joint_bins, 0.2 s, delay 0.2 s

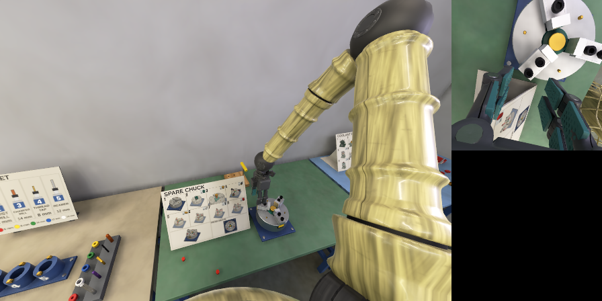R joints 144 31 -6 127 120 25 133, 536 -400 188, -3 0 -100, -99 16 3, 49. Torso joints 787. Base. Camera 131 -36 834, 76 -33 -57, -40 -92 0

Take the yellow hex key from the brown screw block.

129 142 135 128 112 141 139 113 129 128 128 128
